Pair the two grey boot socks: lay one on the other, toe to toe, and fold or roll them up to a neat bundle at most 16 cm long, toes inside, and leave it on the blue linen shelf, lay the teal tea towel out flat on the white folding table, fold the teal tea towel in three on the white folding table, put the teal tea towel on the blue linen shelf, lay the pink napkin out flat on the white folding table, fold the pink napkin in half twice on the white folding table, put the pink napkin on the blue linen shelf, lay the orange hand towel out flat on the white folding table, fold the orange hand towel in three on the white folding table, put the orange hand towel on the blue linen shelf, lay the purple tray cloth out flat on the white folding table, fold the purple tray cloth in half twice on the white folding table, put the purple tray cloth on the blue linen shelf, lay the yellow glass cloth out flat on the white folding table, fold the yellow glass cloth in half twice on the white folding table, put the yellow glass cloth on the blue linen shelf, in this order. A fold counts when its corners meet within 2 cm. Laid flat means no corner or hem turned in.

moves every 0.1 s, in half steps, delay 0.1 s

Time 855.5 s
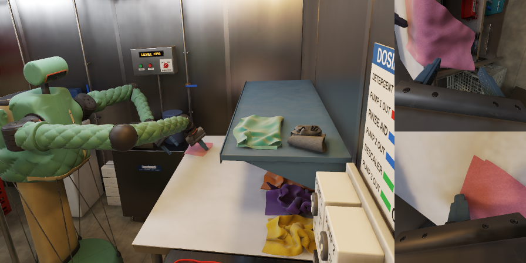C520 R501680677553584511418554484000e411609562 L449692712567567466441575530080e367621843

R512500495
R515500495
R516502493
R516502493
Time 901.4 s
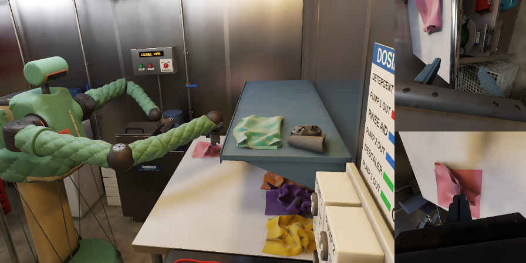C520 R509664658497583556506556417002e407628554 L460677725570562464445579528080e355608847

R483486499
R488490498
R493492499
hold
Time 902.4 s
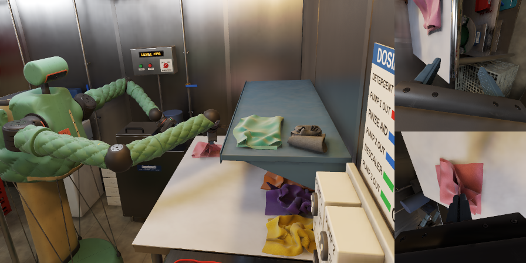C520 R507663658498583556504556418002e406628551 L460677726570562464445579528080e355608847

R511518493506498500500
R510518495507498501500
R508520494507500501500
R508520491506500500500
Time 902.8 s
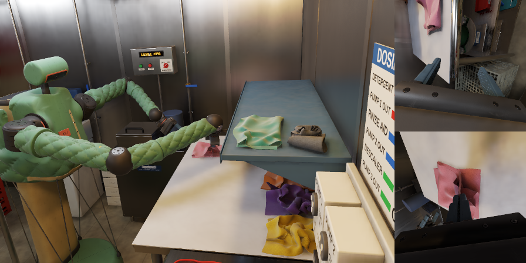C520 R510667657496580560505560420002e406632553 L460677725570562464445579528080e355608847

R509520492506500500500
R511520493507500501500
R508520494507500501500
R505518494506500500500
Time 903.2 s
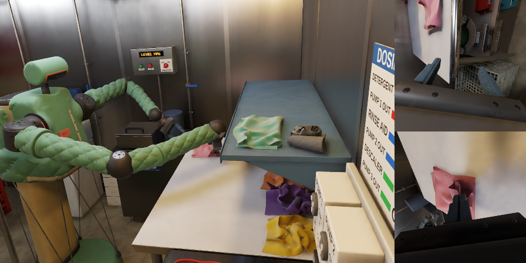C520 R512672656496577564504564423002e406637554 L460677725570562464445579528080e355608847

R504512495504500498500
R501506496504500498500
hold
hold
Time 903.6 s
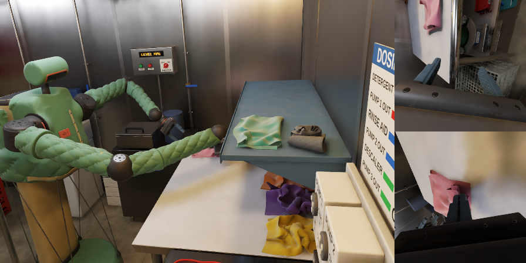C520 R514676655496574567505567426002e405640554 L460677726570562464445579528080e355608847

hold
R498500499
R500504500502500501500
R500508500504500501500
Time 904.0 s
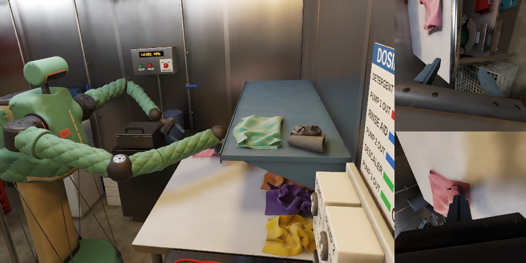C520 R514677655496574567505567426002e405640554 L460677726570562464445579528080e355608847

R501510498
R501508496503500500500
R500504497503500500505
R497498500
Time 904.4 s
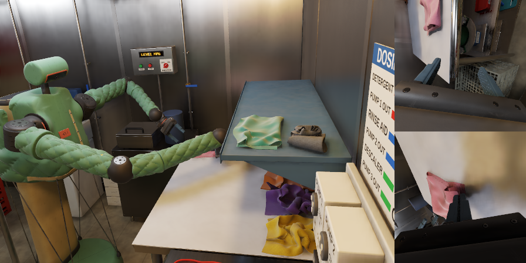C520 R515679655496572569504569428002e405642555 L460677725570562464445579528080e355608847

R497494503500502500512
R498490506
R498490506500500500506
R496490505
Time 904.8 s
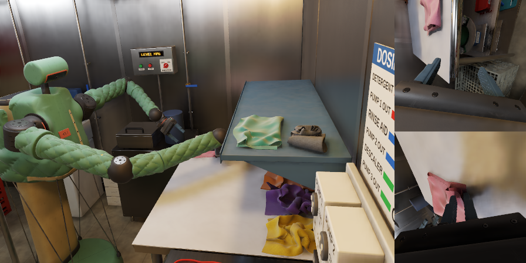C520 R515678656496572569504569428021e405643556 L460677726570562464445579528080e355608847

R497492503
R498490496
R496490489501500498503
R497492479
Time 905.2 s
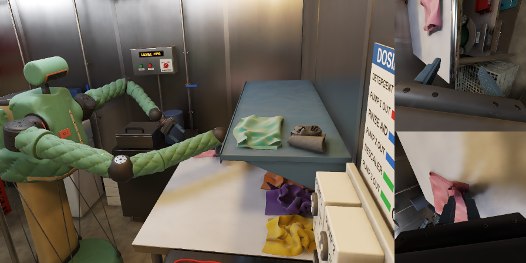C520 R515677656496572569504569428025e405642556 L460677726570562464445579528080e355608847

R497494476
R497494476
R497494479497500500504
R496492486494502500500e509482511
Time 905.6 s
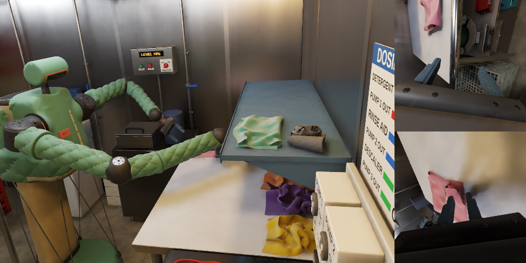C520 R515677651496572569504569428029e404642553 L460677725570562464445579528080e355608847

R497486495488502498503
R495480496480504499500
R493480496473506501500
R493478499469506500500
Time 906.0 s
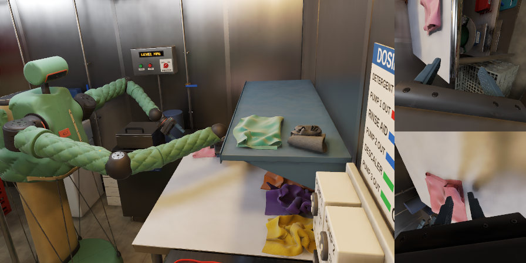C520 R514674650498579561502561421032e405636552 L460677726570562464445579528080e355608847

R494478500470506498503
R496480499477504499500
R494486498484504500500
R494492498492502501500
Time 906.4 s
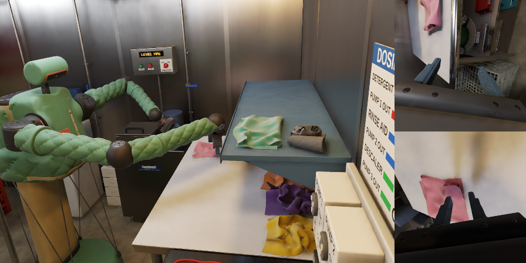C520 R514671650500590544499544410035e407625554 L460677726570562464445579528080e355608847

hold
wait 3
R497496500
hold
R497496500
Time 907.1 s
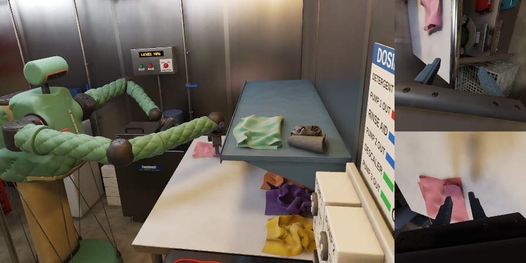C520 R514671650500591542499542409035e408623555 L460677726570562464445579528080e355608847

hold
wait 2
R493492505496500499505
R488488511490502499514
R483482520483502499500
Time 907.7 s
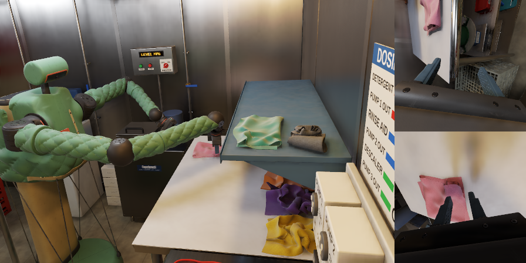C520 R513670651501592540499540408039e408622555 L460677725570562464445579528080e355608847

R481478526477502499509
R474478533474504499500
R474480533474504499505
R474486533477502499500
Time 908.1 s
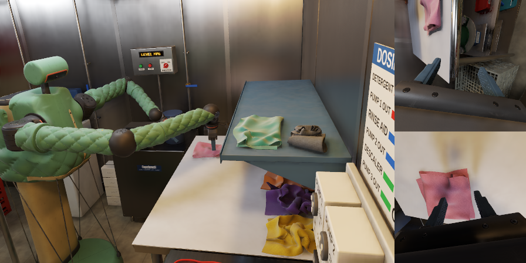C520 R509667658502597524497524403062e410614560 L460677726570562464445579528080e355608847

R474494530481502497504
R470504532483502499500
R467510532483502499500
R466518534484502497500
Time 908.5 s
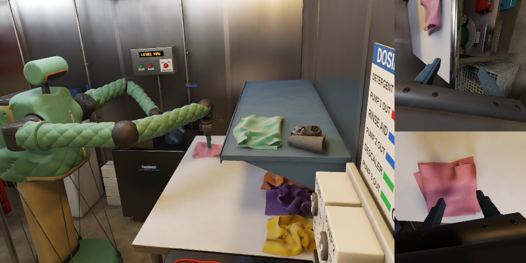C520 R503667665503599510495510401066e412608567 L460677725570562464445579528080e356608847

R470518532486502498504
R478512523490502499500
R481508516493500499500
hold
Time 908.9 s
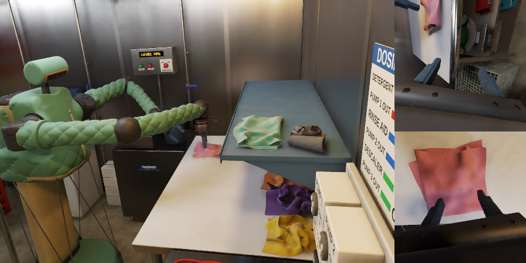C520 R498671671505600500494501400070e413606573 L460677726570562464445579528080e355608847

R496498499
hold
hold
R500496494500502497492
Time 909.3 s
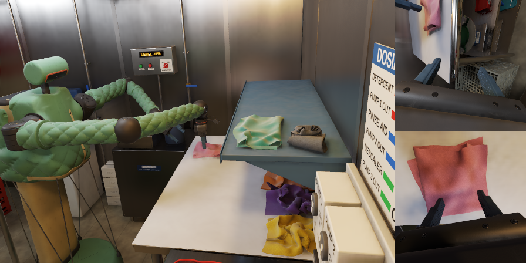C520 R497671671505600499494500400070e413606573 L460677725570562464445579528080e356608847

R506494487500502497473
R515494476
R520494470500500497472
R524494465
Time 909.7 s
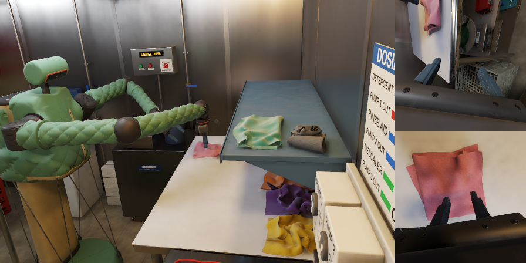C520 R500671668506600499493500400033e413605572 L460677726570562464445579528080e356608847

R527492462501500496487
R527492462
R523494464500500497496
R522502468
